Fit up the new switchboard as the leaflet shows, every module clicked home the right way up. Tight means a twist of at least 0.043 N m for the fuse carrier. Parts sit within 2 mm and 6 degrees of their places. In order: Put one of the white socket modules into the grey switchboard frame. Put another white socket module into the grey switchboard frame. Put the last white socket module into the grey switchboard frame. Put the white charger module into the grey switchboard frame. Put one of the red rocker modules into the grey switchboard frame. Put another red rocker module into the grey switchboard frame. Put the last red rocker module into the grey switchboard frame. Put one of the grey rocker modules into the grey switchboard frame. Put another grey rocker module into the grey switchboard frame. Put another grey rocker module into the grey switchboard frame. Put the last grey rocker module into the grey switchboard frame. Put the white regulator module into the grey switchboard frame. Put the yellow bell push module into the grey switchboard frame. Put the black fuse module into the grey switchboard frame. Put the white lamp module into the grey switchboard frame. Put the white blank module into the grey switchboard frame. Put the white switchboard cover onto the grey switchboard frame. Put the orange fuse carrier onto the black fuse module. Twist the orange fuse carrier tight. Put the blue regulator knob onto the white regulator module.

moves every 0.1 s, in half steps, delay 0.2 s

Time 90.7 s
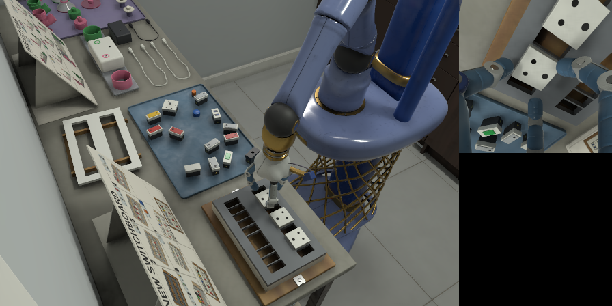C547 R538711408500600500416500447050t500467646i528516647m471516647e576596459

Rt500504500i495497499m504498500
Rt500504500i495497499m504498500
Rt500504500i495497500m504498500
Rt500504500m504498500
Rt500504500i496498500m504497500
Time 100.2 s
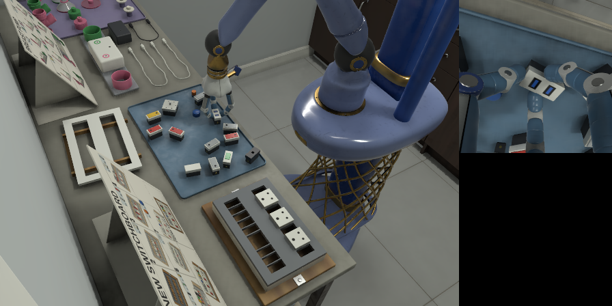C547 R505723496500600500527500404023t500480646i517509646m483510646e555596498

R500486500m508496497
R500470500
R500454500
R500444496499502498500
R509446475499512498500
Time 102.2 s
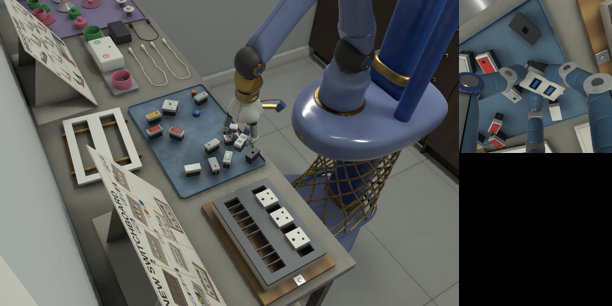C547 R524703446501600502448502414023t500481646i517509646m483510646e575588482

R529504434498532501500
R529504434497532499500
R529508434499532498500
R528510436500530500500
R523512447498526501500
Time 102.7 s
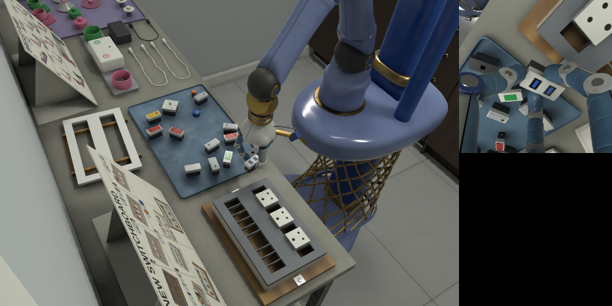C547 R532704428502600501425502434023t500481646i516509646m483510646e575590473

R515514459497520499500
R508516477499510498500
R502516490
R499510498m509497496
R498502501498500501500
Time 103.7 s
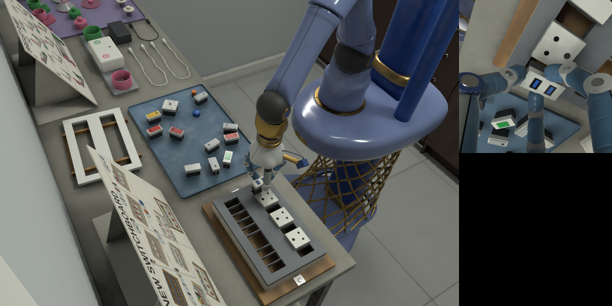C547 R536709416502600500414502449022t500481646i517509646m483510646e574594465

R500506500
R500508500
R503506501
R503506501
R500506500i490496496m508496497
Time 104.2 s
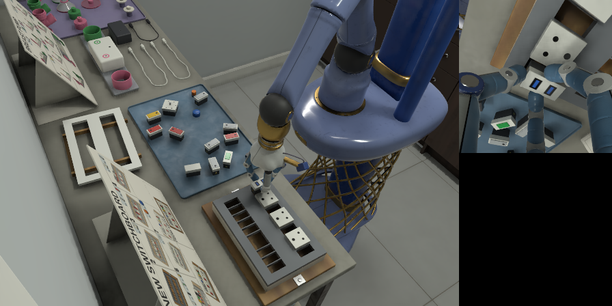C547 R536711416499600501413500451022t500481646i517509646m483510646e575594464

R500506500
R500506500
R500506500
R498506501
hold
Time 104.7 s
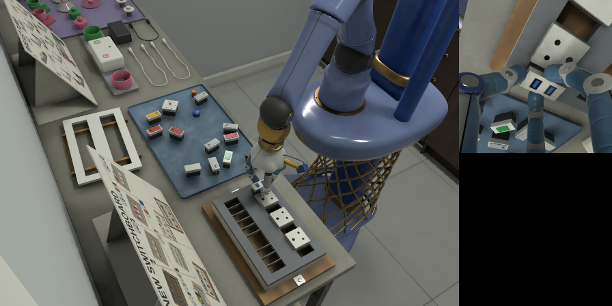C547 R536713416499600501413500450022t500481646i517510646m483510646e574595463

hold
R500502500t500504498i493497496m507497497
Rt500501499i497499499m502499499
R499500503t500499500i501500500m499500500
Rt500499500i501501500m499501500
R500500500t500498500i501501500m498501500
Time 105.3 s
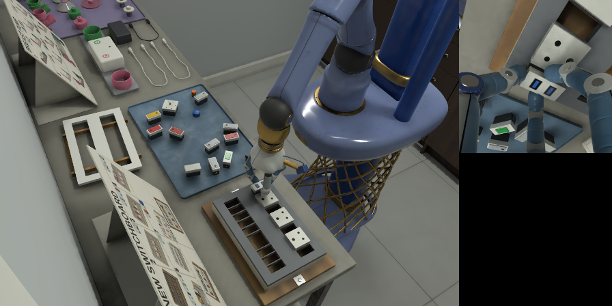C547 R536714416499600501413500450023t500481646i517510646m483510646e574595463

Rt500497500i502502500m498501500
Rt500494500i505504500m495503500
Ri505503500
hold
Rt500498500
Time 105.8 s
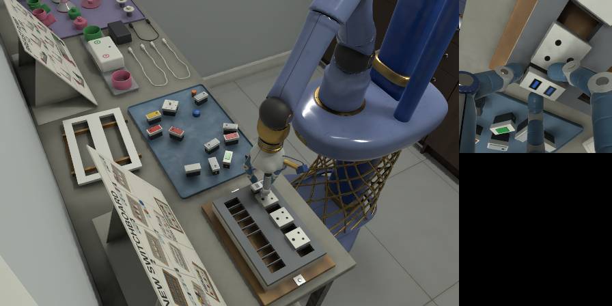C547 R536714416499600501413500451033t500476646i521512646m479513646e574595463

Rt500499501
R500496500
R500494500
hold
R498498501
hold
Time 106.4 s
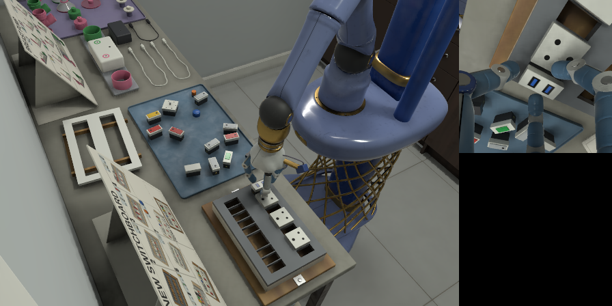C547 R536713416499600501413500450038t500473647i524514646m476514646e574595463

hold
R500490500
R497482499
R494482496
R491486495498500501500
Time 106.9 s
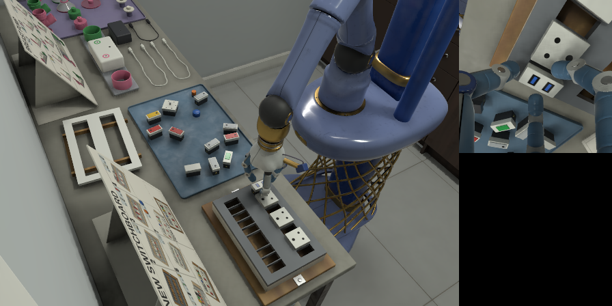C547 R536712416499600501413500451038t500473647i524514646m476514646e575595463

hold
hold
R500498500t500503500i498499500m502499500
Rt500505500i496498500m504497500
Rt500506500
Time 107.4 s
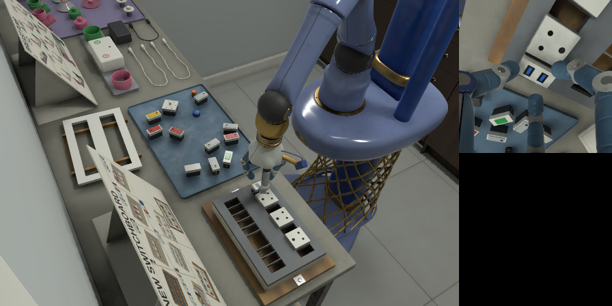C547 R534709416499600500413499450038t500473647i524514646m476514646e575594464

Rt500505500i496498500m504497500
Rt500505500i496498500m504498500
Rt500505500i496498500m504498500
Rt500505500i496498500m504498500
Rt500505500i496497500m504498500
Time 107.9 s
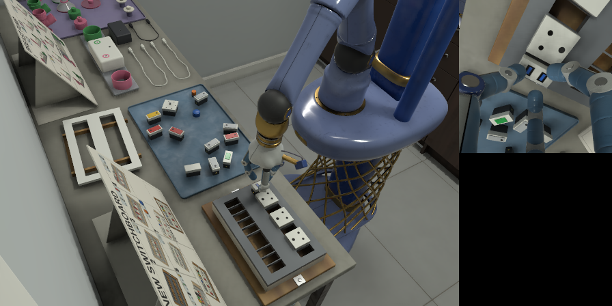C547 R534709416499600500413499450025t500481647i518511646m482510646e575594465

Rt500505500i496497500m504498500
Rt500505500i496497500m504498500
Rt500506500i496498500m504497500
Rt500505500i496498500m504497500
Rt500506500i496498500m504497500
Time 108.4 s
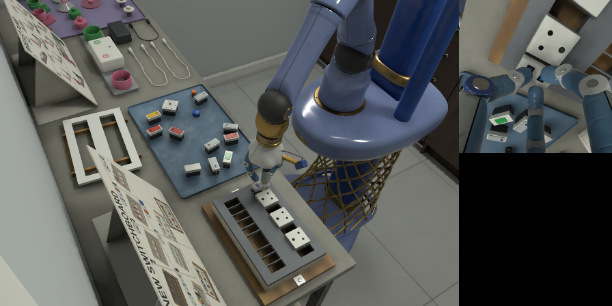C547 R534709416499600500413499450011t500488647i513507647m487508647e575594465

Rt500505500i496497500m505497500
Ri496497500m505498500
Ri495497500m505497500
Rt500503499i498499499m502499499
Rt500506497i494496496m507496496
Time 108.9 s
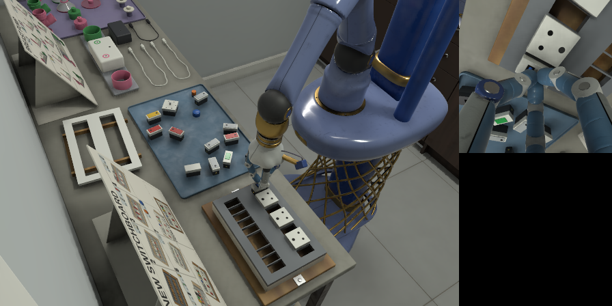C547 R534709416499600500413499450001t500494648i508505647m492505648e575594465

Rt500508495i491495494m510494494
Rt500510494i489493493m512493492
R500500500m511493493
R502504499
R502506499
R499506498
R499506498
R499508498
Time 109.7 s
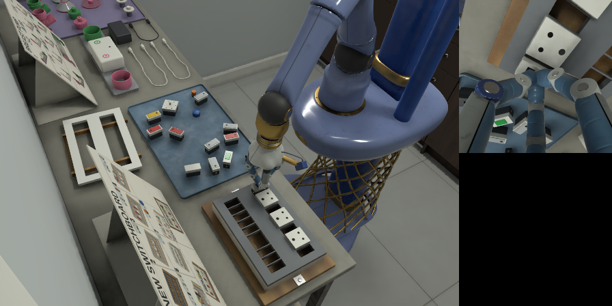C547 R535710415499600500413499450000t500495647i507504647m494505647e575594464

R500510500
R500510500
R500510500
R500510500
R500508500
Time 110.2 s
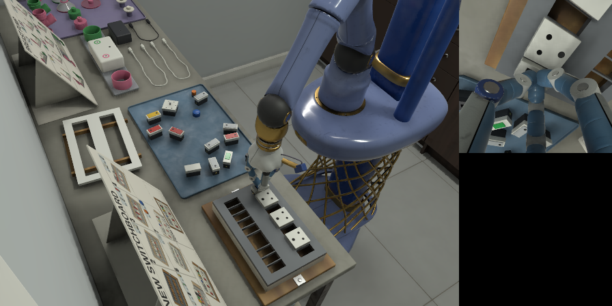C547 R534711415499600500413499451000t500495647i507504647m494505647e574595463

R498510501
R498512501
R500514500
R500516500
R500516500
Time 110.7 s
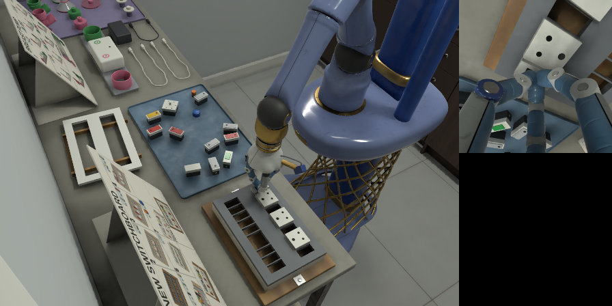C547 R534712415499600500413499450000t500495647i507504647m494505647e574595462

R499514503
R499512503
R500500500
hold
hold
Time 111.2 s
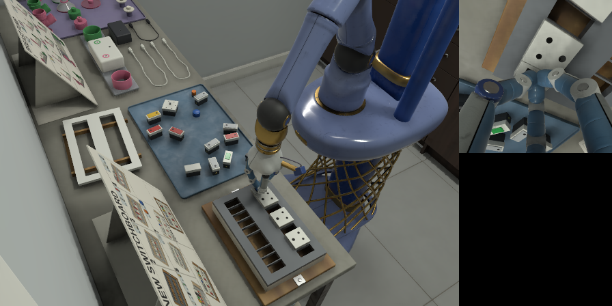C547 R534714415499600500413499450000t500495647i507505647m494505647e573596462

hold
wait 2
R496486506
R488474512
R471470523499498498500t500505497i493495496m507495496
R453472537t500500499i497498498m502497498
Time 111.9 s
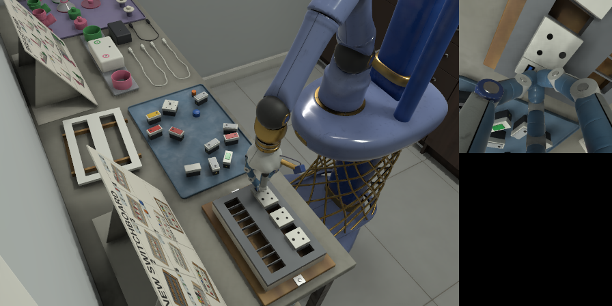C547 R534712416499600500413499450000t500495647i507505647m494505647e573595463

R438478550500498500500t500491500i505502500m494502500
R432484555t500497500i501500500m499500500
R429488554502498499500t500493500i505503500m495503500
R427490554502496499500t500498500i502501500m498501500
R426492557t500492500i507504500m493504500
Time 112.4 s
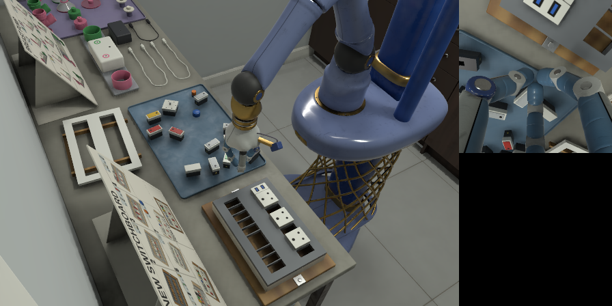C547 R519705428500600499414499449005t500489647i509505646m491505647e570594469

R428494556501498502500t500498500i502501500m498501500
R428498556501498502500t500494500i506504500m494504500
R429500558500498500500t500491500i509505500m491505500
R428502556500498500500t500489500i510506500m490506500
R426504557500496500500
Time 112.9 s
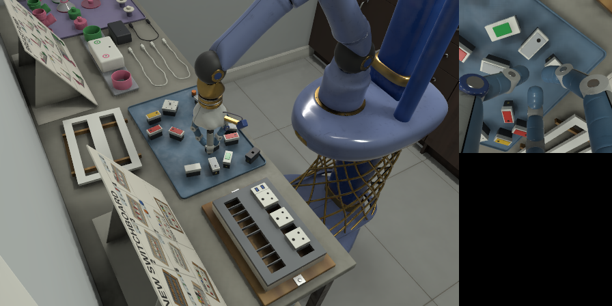C547 R498704444500600500415500447018t500482647i515509646m485508647e561597474

R426506557
R425506560501498502500
R427508559501498502500
R431514557501498502500
R432520555501498502500
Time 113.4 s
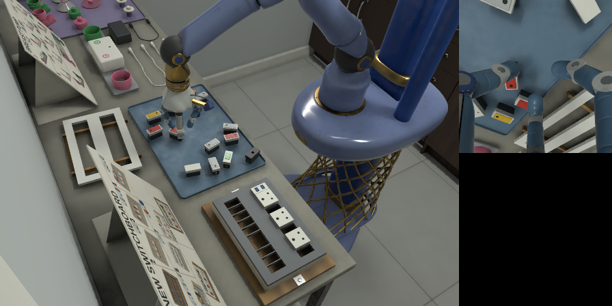C547 R478705460501600500417501444038t500473647i523514646m476514647e548604479

R433524552499496503500
R446530542
R465534530
R482530514
R492522506
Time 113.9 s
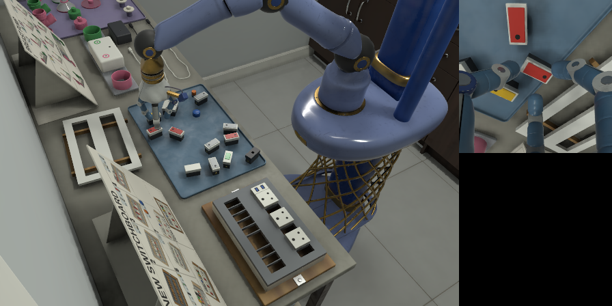C547 R461712474501600500418500442039t500473647i524514646m476514647e535616485

R498512501500500500500
hold
hold
R500504500501500502500
R499510498
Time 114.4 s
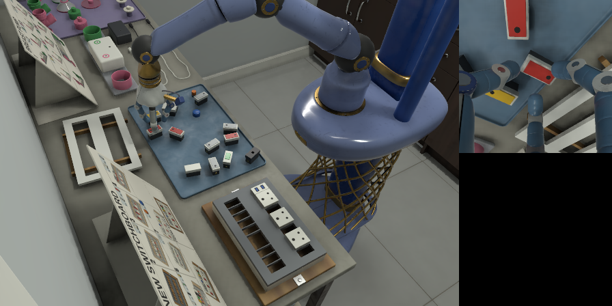C547 R459716475501600500418500442039t500473647i524514646m476514647e532620486

R499516498501502502500
R499520498
R500520500500500500500
R500518500
R498514501
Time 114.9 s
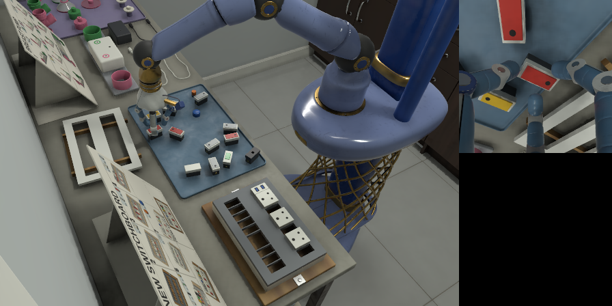C547 R459720475499600500418500443039t500473647i524514646m476514647e532621485

R498508501
R500504500
hold
Rt500506500i496498500m504497500
hold
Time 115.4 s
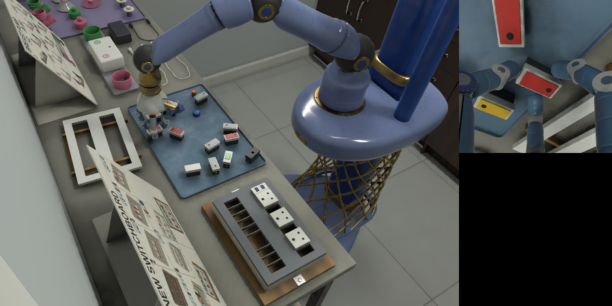C547 R459723475499600500418500443039t500473647i524514646m476514647e531623485

Rt500506500i496498500m505498500
Rt500506500i496498500m505498500
Rt500506500i496498500m505498500
Rt500506500i496498500m504497500
Rt500502499i499499499m501499499
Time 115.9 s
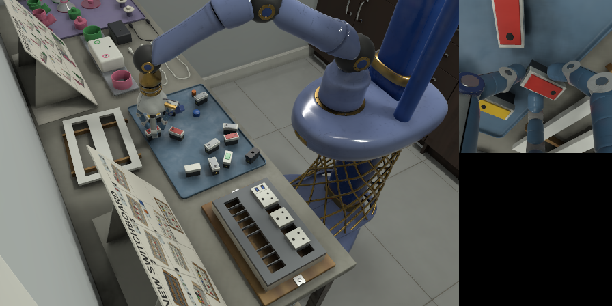C547 R459723475499600500418500443026t500481647i519511646m482511647e531623485

Rt500504498i495497498m506497497
Rt500507496i491494495m510495495
Ri490494495m511494495
hold
Rm509495496
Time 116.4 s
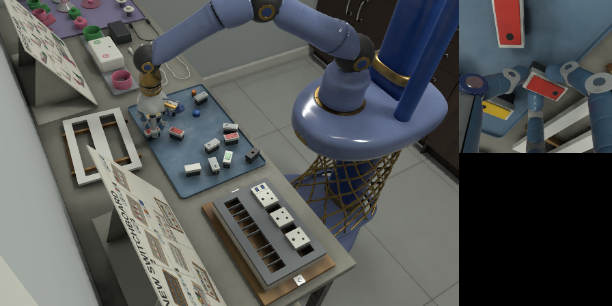C547 R459723475499600500418500443021t500484646i518510646m484510646e531623485

Ri491496496
hold
hold
R500486500
R500470500
R502454499
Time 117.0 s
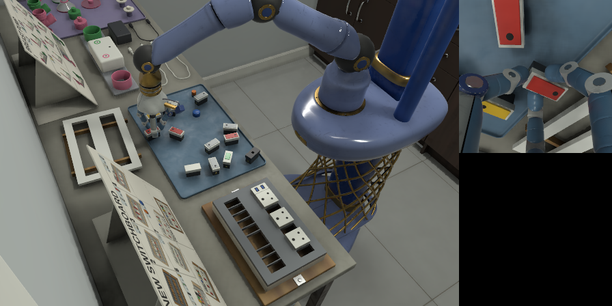C547 R459723475499600500418500443020t500484646i517510646m484509646e531623485

R505444496500496500500
R518450481500484500500
R534464466500472500500
R539474458500466500500
R539482458501466497500
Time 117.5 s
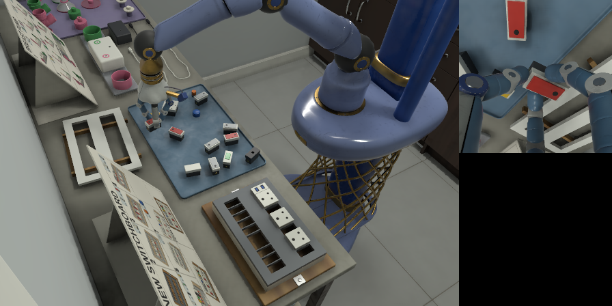C547 R462710472499600500423499436020t500484646i517510646m484509646e535616485

R539488458501466497500i490496496m510496495
R538490460500466500500
R539490460500466500500
R540490461499466498500
R539492460499466498500
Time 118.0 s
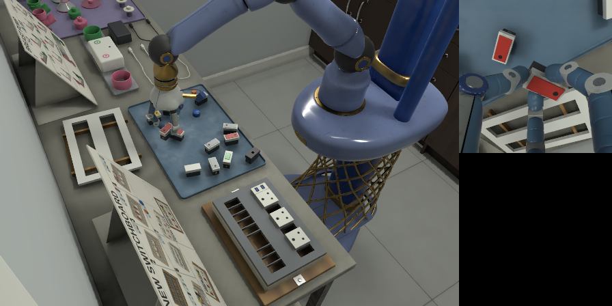C547 R473706460499600500448499414020t500484646i517510646m484509646e542609483

R539494460500466500500
R539494458500466500500
R537496459499466498500
R537496459499466498500
R539496458500466500500
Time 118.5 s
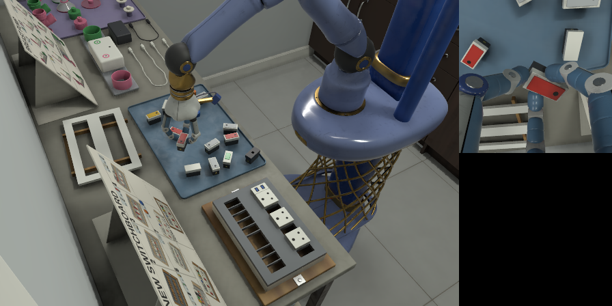C547 R484704449499600500479500402020t500484646i517510646m484509646e548604481

R539496460502466499500
R539496460499466498500
R539498460499466498500
R539498460500466500500
R539498460500466500500
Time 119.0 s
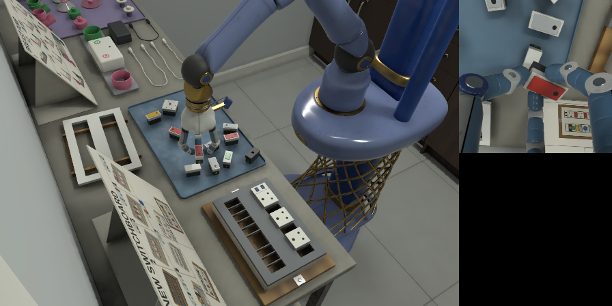C547 R495704437500600500512500401020t500484646i517510646m484509646e552601478

R539498460499466498500
R537496459499468498500t500505498m510497496
R535498459500468500500
R538498460500466500500
R538498462500466500500
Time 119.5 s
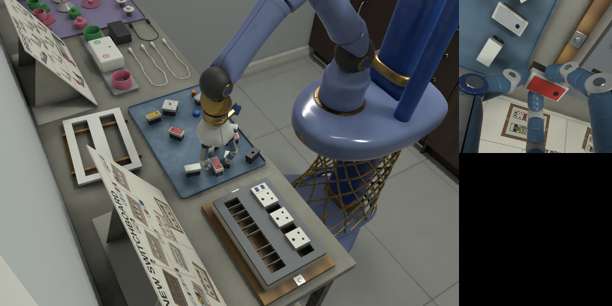C547 R505703426500600500544500410020t500484646i517510646m484510646e555600476

R542500461500466500500i489496495
R541500459500466500500
R539498460500466500500
R539500460499466498500
R538502460499466498500
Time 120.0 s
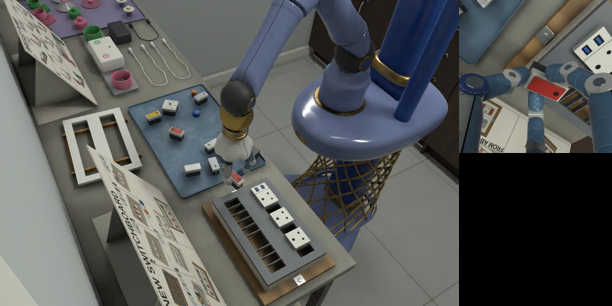C547 R516703415500600500571500430020t500484646i517510646m484510646e557600472

R539502460500466500500
R541502459500468500500
R541500459498468501500
R538500460498466501500
R539502458500466500500
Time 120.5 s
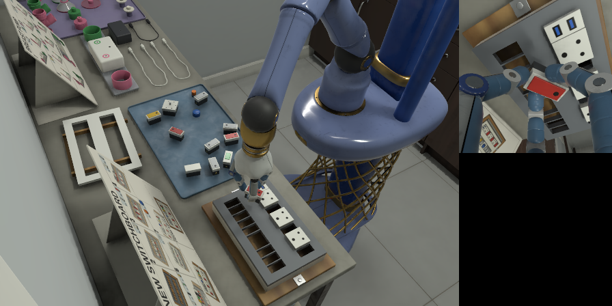C547 R527704403500600500590500456020t500484646i517510646m484510646e558601467

R539502458500466500500
R539502458500466500500
R539500460500466500500
R539500460499466498500t500504498i488497495m511496495
R539502460497466499500
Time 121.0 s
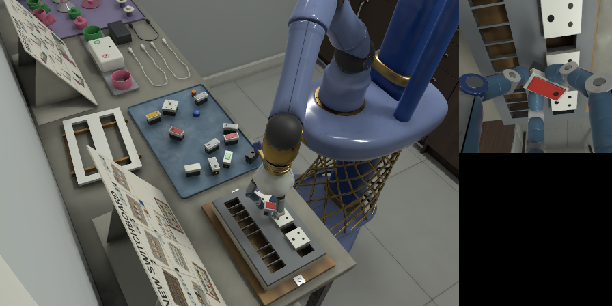C547 R538704391500600500599500488020t500484646i517510646m484510646e559604461

R539504460498466501500
R539502460500466500500
R541504459500466500500
R539506460498468501500
R537510465500468500500
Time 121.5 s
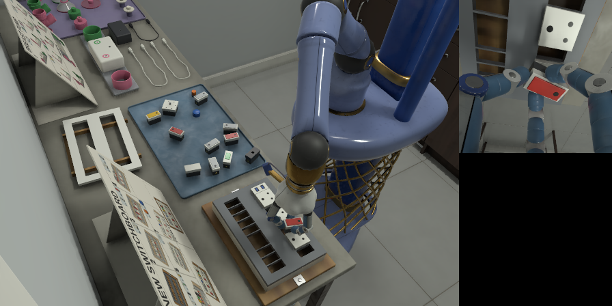C547 R549705380500600500598500522020t500485646i517511646m484510646e560608454

R531510470500472500500
R522510475498478501500
R513512486498488501500t500503499i489497496m511497496
R506514493500496500500
R501508497
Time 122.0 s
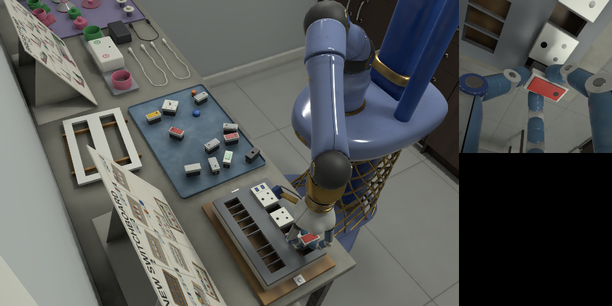C547 R557708371500600500589500546020t500485646i517511646m484510646e561614447

Ri488496495m512497495
R501500502
Ri489496495
R498500501i489497495
R496500500497498499500
R494500500
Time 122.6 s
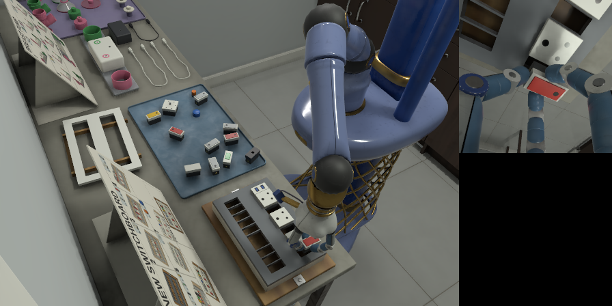C547 R558709371500600500588500547020t500484646i517510646m484510646e561615445

R494500500497498499500
R495500498
R497502499
R500506500t500503499
R501506502
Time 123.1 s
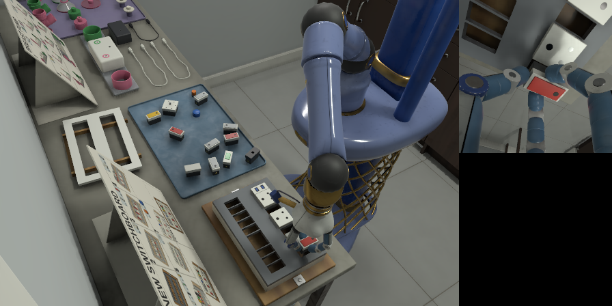C547 R556709371500600498588500548020t500484646i517510646m484510646e560615446

R500506500
R500506500
R500506500
R500504500
R499506498
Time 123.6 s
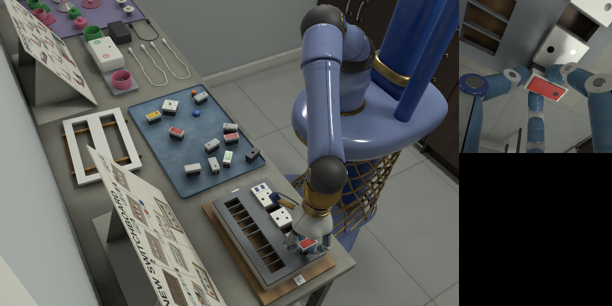C547 R556711371500600499588500548020t500484646i517510646m484510646e560616446

R497506499
R498506501
hold
hold
hold
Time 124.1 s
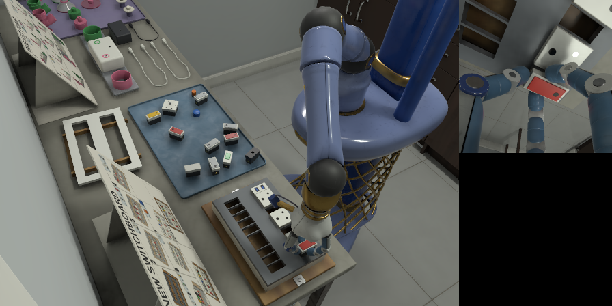C547 R556713370501600498588500548020t500484646i517511646m484510646e559617445

Rt500501500i494498498m506499498
Rt500501500i499500500m501500500
R501498502t500499500i501501500m499500500
Rt500498500i501501500m499501500
Rt500497500i502501500m498501500
Rt500497500i502501500m498502500
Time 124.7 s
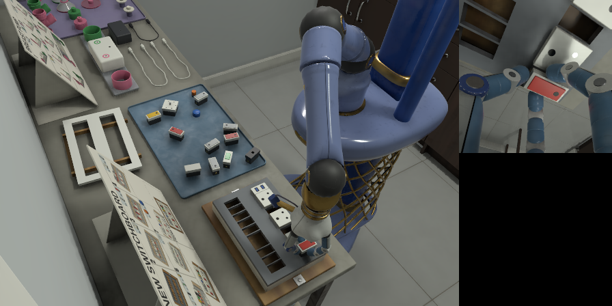C547 R556713371500600498588500548023t500484647i518511647m482510647e559617445

Rt500493500i505503500m495503500
R500500500i504502500m497502500
Rt500495500i502500500
hold
R500498500
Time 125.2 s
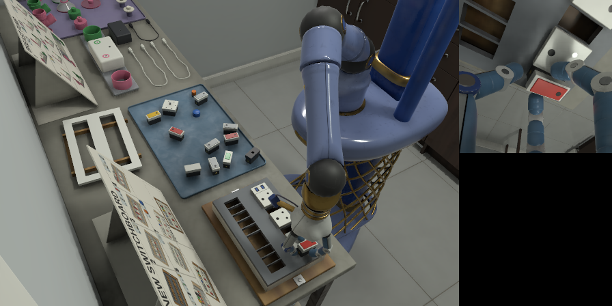C547 R556713371500600498588500548034t500476647i523514646m478513647e560617445

R500494500
R500494500
hold
hold
R503486501
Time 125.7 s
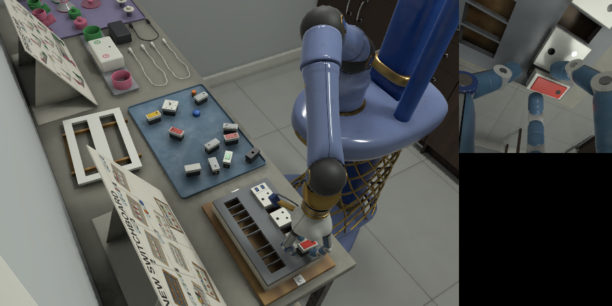C547 R556712371500600498588500548035t500475647i522513646m478513647e560616445

R508476503
R514478507503500501500
R517484510504500500500
R511490506
R503496503
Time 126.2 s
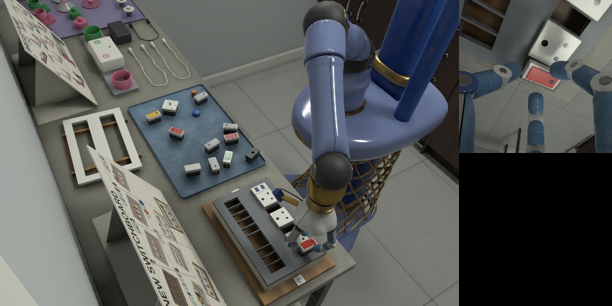C547 R558708372500600500588500548035t500475647i522513646m478513647e561614446

hold
Rt500505500i496498500m505497500
hold
Rt500505500i496498500m505497500
Rt500505500i496498500m505497500
R500500500t500505500i496498500m505497500
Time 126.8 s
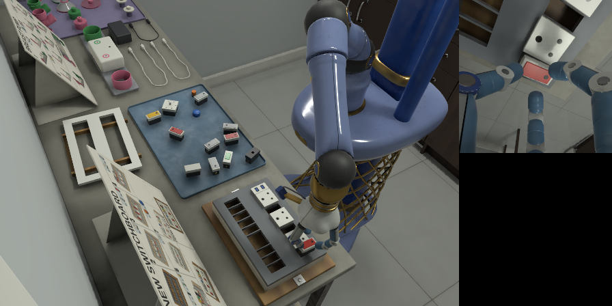C547 R559707372500600500588500548029t500478647i520511646m481511647e562613447

Rt500505500i496498500m505497500
Rt500505500i496498500m505497499
Rt500505500i496498500m505497499
Rt500505500i496497500m505497500
Rt500505500i496497500m504497500
